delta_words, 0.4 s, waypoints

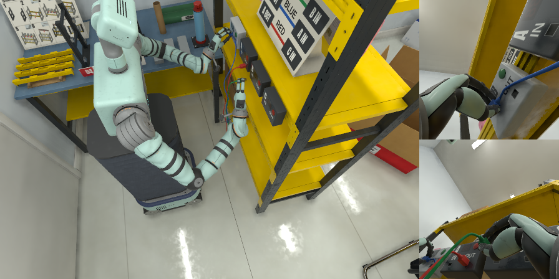R 93 764 724, 7 -11 99, 9 -99 -12, 9, tips 15 31 103, 18 51 105, 4 53 105. L 61 744 1016, 78 0 62, 0 100 0, 9, tips 14 -29 104, 18 -51 105, 4 -51 105. Base. Camera 1829, -4 86 50, 100 5 0

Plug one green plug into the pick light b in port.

R right 0 tipaway 0 close 9t502516493i499488496m500497499 L right 5 away 2 ccw 1 close 9t503482493i499509497m500505498 B500500500
